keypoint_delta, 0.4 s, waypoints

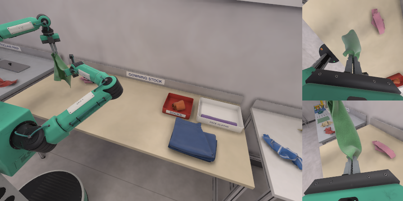R -571 624 1061, -63 55 55, 65 0 76, 3. L -661 490 1122, 7 100 -2, 86 -5 50, 4. Base. Camera 901, 4 62 78, 100 -7 0

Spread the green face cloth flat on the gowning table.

R528439517518532481511532475 L488513502512498496520499500 B500500500
